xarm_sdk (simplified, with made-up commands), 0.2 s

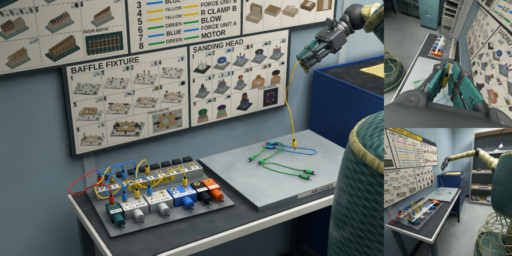R 741 -478 377, 21 82 -53, 97 -25 0, 13. Base. Camera -415 922 931, 72 -57 -41, -63 -78 -2
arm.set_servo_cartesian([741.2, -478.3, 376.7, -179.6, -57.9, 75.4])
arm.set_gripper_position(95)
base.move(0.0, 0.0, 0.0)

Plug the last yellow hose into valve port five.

arm.set_servo_cartesian([744.3, -465.6, 378.0, -179.6, -59.4, 75.4])
arm.set_gripper_position(0)
